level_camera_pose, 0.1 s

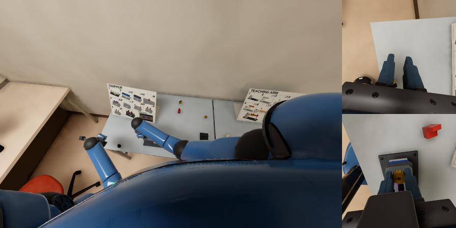R -202 850 295, 0 100 0, 7 0 100, 25. L -500 821 248, -31 88 36, 44 -20 87, 21. Base. Head -16 60. Camera 948, 0 87 50, 100 0 0
R449713324500600500507500600025 L375705312469588536544480587021 B500500500 E500500

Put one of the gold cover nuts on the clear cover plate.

R449713324500600500552500585001
